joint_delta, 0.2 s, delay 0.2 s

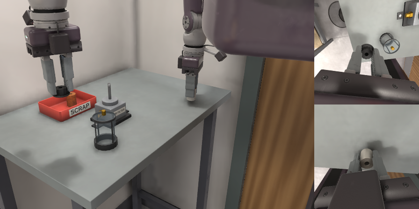R joints 44 53 47 92 1 -12 -44, 245 -367 39, 0 0 -100, 0 -100 0, 29. L joints -23 45 28 82 0 25 167, 449 25 172, -1 0 -100, -59 -81 0, 25. Torso joints 927. Base. Camera 81 495 389, 28 -86 -42, -95 -32 1

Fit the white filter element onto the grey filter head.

R407343487620511552582495 L501501500499501501498475
